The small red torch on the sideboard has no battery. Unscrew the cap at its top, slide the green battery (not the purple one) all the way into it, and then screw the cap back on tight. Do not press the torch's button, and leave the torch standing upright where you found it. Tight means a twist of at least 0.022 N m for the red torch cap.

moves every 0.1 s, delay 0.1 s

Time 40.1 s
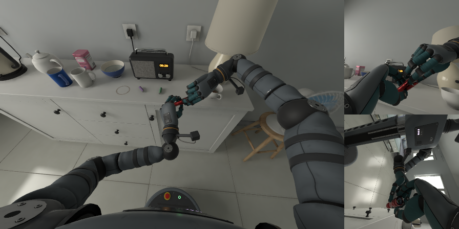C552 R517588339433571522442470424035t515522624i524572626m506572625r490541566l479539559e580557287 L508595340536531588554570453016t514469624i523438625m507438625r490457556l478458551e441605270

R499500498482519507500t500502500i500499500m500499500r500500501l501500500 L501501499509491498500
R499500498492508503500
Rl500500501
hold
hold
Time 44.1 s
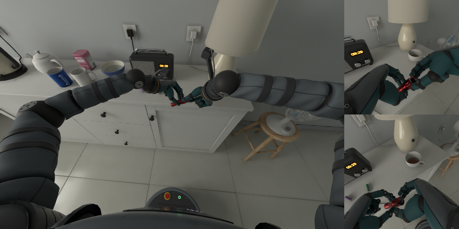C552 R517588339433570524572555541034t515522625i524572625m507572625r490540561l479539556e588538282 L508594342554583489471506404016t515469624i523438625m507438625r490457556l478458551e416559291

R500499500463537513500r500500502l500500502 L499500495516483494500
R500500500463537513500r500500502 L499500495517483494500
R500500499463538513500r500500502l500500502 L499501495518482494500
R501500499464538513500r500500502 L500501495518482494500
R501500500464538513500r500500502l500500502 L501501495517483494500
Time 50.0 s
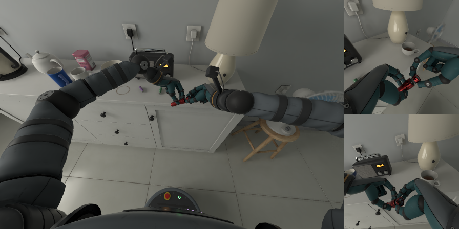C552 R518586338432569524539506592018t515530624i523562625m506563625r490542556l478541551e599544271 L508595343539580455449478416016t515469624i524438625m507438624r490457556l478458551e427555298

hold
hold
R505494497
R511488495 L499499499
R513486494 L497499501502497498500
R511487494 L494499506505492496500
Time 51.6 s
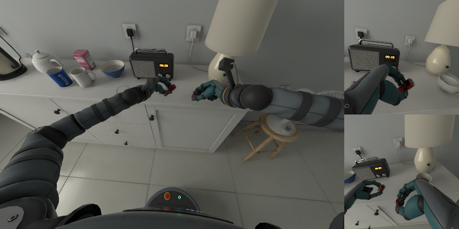C552 R524580337432569524539506592018t515530624i523562625m506563625r490542556l478541551e603540265 L495595367573558536523528407016t515469624i524438625m507438624r490457556l478458551e415580282

L481501533507472480500
L480501536503472478500
L480500538500472476500
L481501536499475475500e555516506
L485504531500479478500e546504510
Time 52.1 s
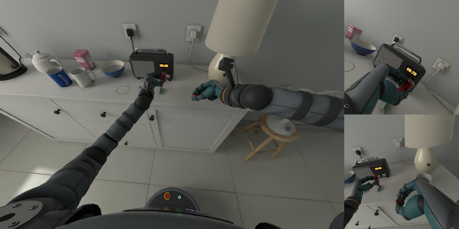C552 R524581337432569524539506592018t515530624i523562625m506563625r490542556l478541551e603540265 L483594388563526573574511433016t515469624i524438625m507438624r490457556l478458551e439599279

L489507524500484483500e537498510
L494510514500490489500e526498507
L498512506500495494500
L499509502
L500506500
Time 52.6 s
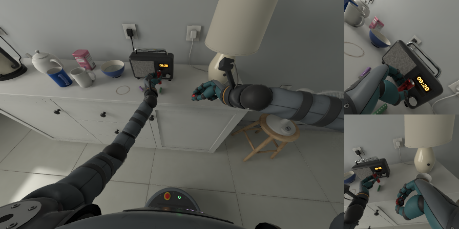C552 R524580336432569524539506592018t515530624i523562625m506563625r490542556l478541551e603540265 L479600396553515583584497446016t515469624i524438625m507438624r490457556l478458551e451599281

hold
hold
hold
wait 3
L499498499
hold
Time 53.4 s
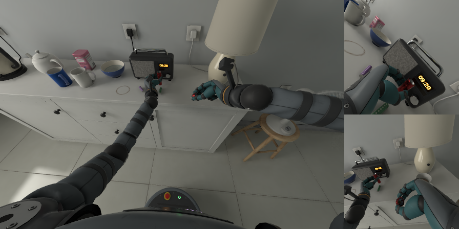C552 R524580336432569524539506592018t515530624i523562625m506563625r490542556l478541551e603540265 L480600396553515583584497446016t515469624i524438625m507438624r490457556l478458551e451599281

hold
hold
L498501498501500500500
L498503498
L499505499502500500500
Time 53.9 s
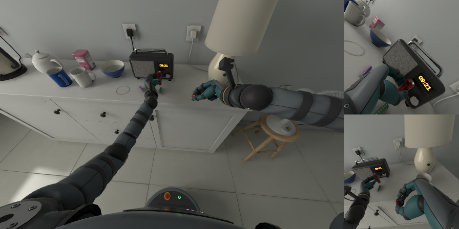C552 R524580336432569524539506592018t515530624i523562625m506563625r490542556l478541551e603540265 L479601396553514583584497446016t515469624i524438625m507438624r490457556l478458551e451599280

L499506499
L499506498501500500500
L499503498501500500500t502483495i499508498m499506498
Lt501494498i500503499m500502499
Lt500501500i500499500m500499500
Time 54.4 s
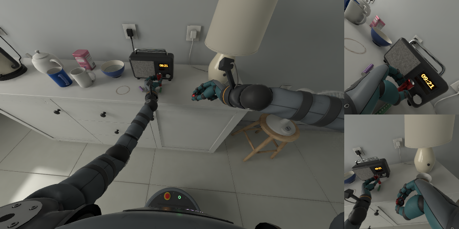C552 R524580336432569524539506592018t515530624i523562625m506563625r490542556l478541551e603540265 L479603396553512584584499446017t515469624i524437625m506438625r490457556l478458551e453600280

Lt500501500m500499500
Lt500502500i500498500m500498500
Lt500502500i500498500m500498500
Lt500506500i500494500m500495500r500501501l500501501
Lt500507500i500493500m500493500r500501502l500500503
Lm500494500r500502506l500501504
Lr500501504l501502506
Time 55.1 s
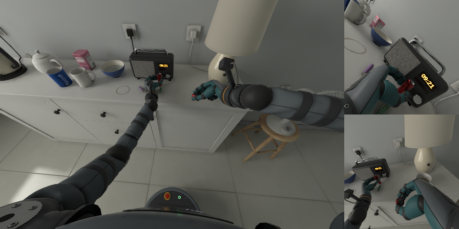C552 R524580337432569524539506592018t515530624i523562625m506563625r490542556l478541551e603540265 L479603396553513584584499446033t515478624i524430625m507430625r490458557l478458553e453600280

Rt499512496i499495499m500493497r500501500l500501500
Lm500499500r500502503l500500502
Lr500502503l500500502
Lr500501503
hold
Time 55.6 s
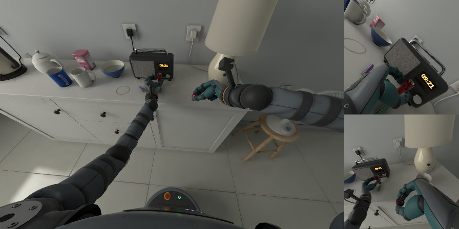C552 R524580336432569524539506592018t514530624i523562625m506563625r490543556l478542551e603540265 L479603396553512584584499446036t515479624i524428625m507428625r490461564l478460559e453600280

L499499498t500503500i500496500m500497500r500499501
L497498495t500508500i500491500m500491500r500499501
Rt501512497 L494496491t500509500i500491500m500491500r500499501
L491492486
L489491482501500501500r500500501
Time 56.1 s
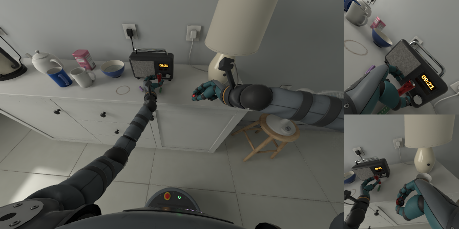C552 R524580336432569524539506592018t514530624i523562625m506563625r490543556l478542551e603540265 L477602392553513584585498447054t515488624i524419625m507418625r490460565l478460559e449602277

L490492484
L493494489500500500500
hold
L499499498
hold
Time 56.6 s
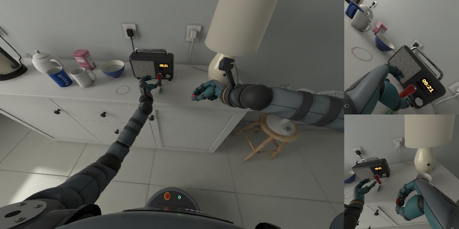C552 R524580337432569524539506592018t514530624i523562625m506563625r490543556l478542551e603540265 L474599388553513584584499447055t515489624i524418625m507418625r490460566l478460559e445604273

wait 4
Rt502513497 L499500499
hold
L500500499
hold
hold
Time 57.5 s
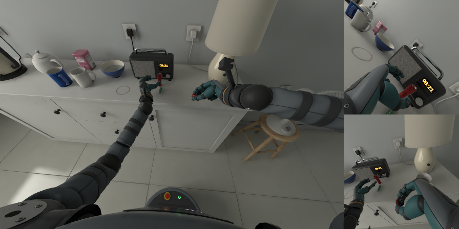C552 R524580337432569524539506592018t515530624i523562625m506563625r490543556l478542551e603540265 L474600388553513584585499447055t515489624i524418625m507418625r490460566l478460559e445604273

Li499498501m499501500
Lt500506501i498492502m499511497
Lt500514501i495485501m498529481
Lt500519499i494481498m500534462
Lt500517498i494486497m501523458
Lm501509472
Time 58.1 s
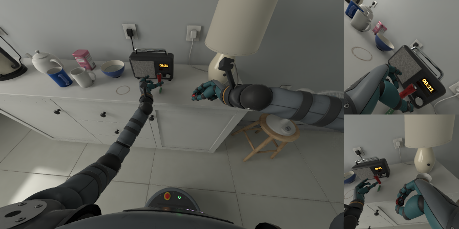C552 R524580337432569524539506592018t515530624i523562625m506563625r490543556l478542551e603540265 L474600388553513584585499447067t515508624i517397625m506455587r490460566l478460559e445604273

hold
Lm500500496
hold
hold
L501498497501500505500t500495501i499504501
L505497494503501512500t500488501i499512501
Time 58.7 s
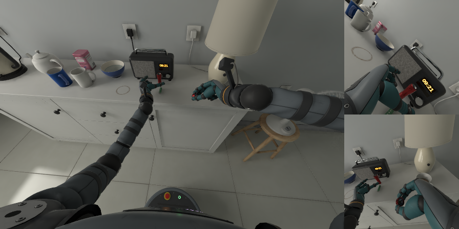C552 R524580337432569524539506592018t515530624i523562625m506563625r490543556l478542551e603540265 L474600388553513584585500447071t515512623i516395624m506456575r490460566l478460559e445604273

L509496489506502521500t500485501i499516498e495500498
L513495486508503529500t500487496i500513494e491500497
L516493484508505534500t500489490i500512486e488499497
L517493483508506537500t500488483i501511485e485497498
L518493482508508537500t501491487i502510490e481494500
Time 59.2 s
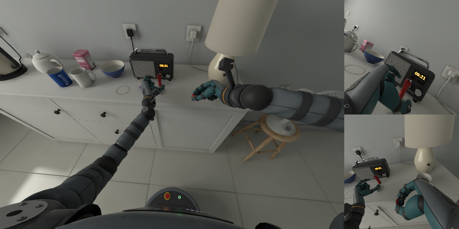C552 R524581337432569524539506592018t515530624i523562625m506563625r490543556l478542551e603540265 L481598381548529583569546444038t515490617i515419614m506456575r490460566l478460559e439604271

L518493482507510537500t501489492i502510496e477491503
L518493483506511537500t501490497i501505499e474487507
L517493484506513537500t500495499i500505500e472481511
L514495487505515536500t500499500i500504500e471473514
L510498491504516535500e471466517
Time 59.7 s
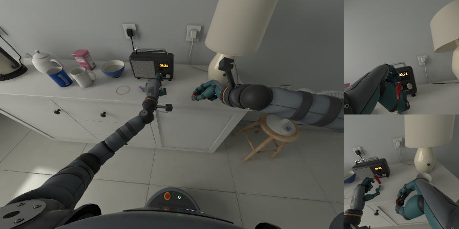C552 R524580337432569524539506592018t515530624i523562625m506563625r490543556l478542551e603540265 L491595372536549579508583445018t517477606i517430608m506456575r490460566l478460559e425595275

L503502498503516534500t500499500
L496506504501517533500t500497500i500500501
L492508508500519532500t500497499i500503499m500500499r500500499
L491509510500520531500t501498500i500501500m500501500r499500500
Rt500512496 L491509510499519529500t501498499i501503499
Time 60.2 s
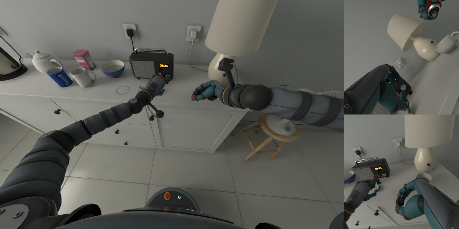C552 R524581337432569524539506592018t515530624i523562625m506563625r490543556l478542551e603540265 L490599373524566571441568457014t517474606i517434607m506456574r490460566l478460559e414570286

L491508510498519527500t501499500i500499500
L491508510497521527500m500499500
L490509511496522528500t500500501r501500500
L490508511496522527500
L491508509495521524500
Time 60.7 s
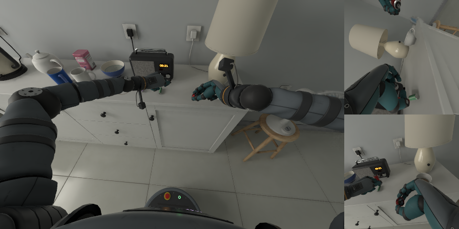C552 R524581336432569524539506592018t515530624i523562625m506563625r490543556l478542551e603540265 L485605380512579560404525487013t518473606i517433607m506456574r490460566l478460559e426545298

L493506505496517518500
L496504503497511512500
L498503500498506506500
L500501498499502502500
L499499498
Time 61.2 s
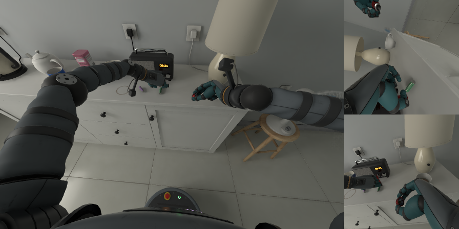C552 R524581336432569524539506592018t515530624i523562625m506563625r490543556l478542551e603540265 L482608382505584554400500510013t518473607i517433607m506456574r490460566l478460559e437546302

hold
hold
hold
L500500498
L500500497
hold
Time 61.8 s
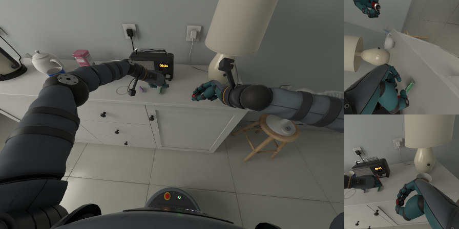C552 R524581336432569524539506592018t515530624i523562625m506563625r490543556l478542551e603540265 L482608382505584553400500509013t518473607i517433607m506456574r490460566l478460559e437545302

hold
L500502498
L501507498
L501512498
L501515497501499500500
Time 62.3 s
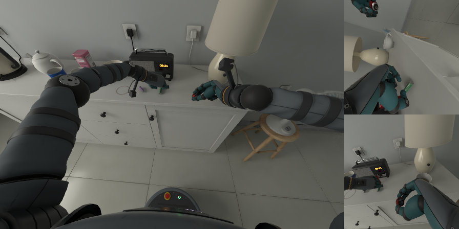C552 R524581336432569524539506592018t515530624i523562625m506563625r490543556l478542551e603540265 L482611382505584553400500509013t518473607i517433607m506456574r490460566l478460559e438548302

L500514498
L500512498
L500508498
L500505497
L500501498500500500500
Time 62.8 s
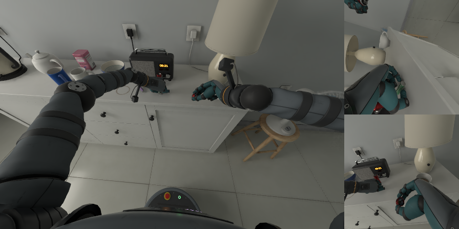C552 R524581336432569524539506592018t515530624i523562625m506563625r490543556l478542551e603540265 L482617382504584554400500508013t517473606i517433607m506456574r490460566l478460559e438551302

hold
Lt500501500
hold
Lt500495500i500504500
hold
Li500504500
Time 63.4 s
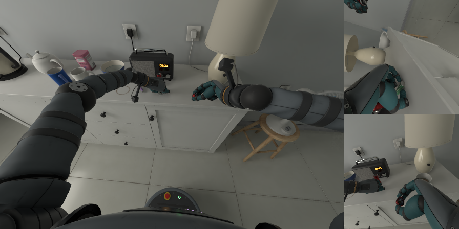C552 R524581336432569524539506592018t515530624i523562625m506563625r490543556l478542551e603540265 L482617382505584554400500508009t517470606i518435607m506456574r490460566l478460559e439552302

Li501504500
Li500504501
Lt500499500i500504501
Lt500498500i500505500
Lt501497500i501505500
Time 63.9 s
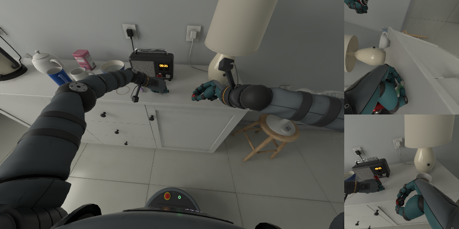C552 R524581337432569524539506592018t515530624i523562625m506563625r490543556l478542551e603540265 L483617382505584554400500508004t517467606i518440608m506456574r490460566l478460559e439551302

Lt500499500i500501500
Lt500499499i500502499m500500499r500500499
Lt501497498i501503498m500500497r500500497l501500498
L498501498
Li501504499m500500497r500500497l501500497
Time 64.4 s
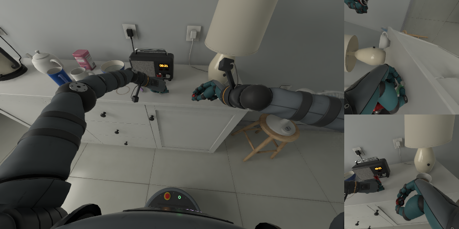C552 R524581337432569524539506592018t515530624i523562625m506563625r490543556l478542551e603540265 L482617382505584554400500508003t518466606i519441607m506456572r490460564l479460558e439552302

Lt500497499i500504499m500500497r500500497
Lm500500497l500500498
Lm500500497r500500497l500500498
hold
Lm500500497r499499498l500499498
L498499498
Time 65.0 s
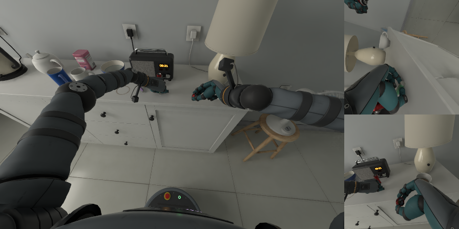C552 R524581336432569524539506592018t515530624i523562625m506563625r490543556l478542551e603540265 L482617382505584554400500508003t517466606i518441607m506456567r491460559l479460554e439551302

L498496498
L499491499r500499499l500499499
L500485498500499499500t500498499i500502499r500498499l500500499
L500480497500497497500m500500501r500499501l501500500
L498477496501492492500m500500502l501501501
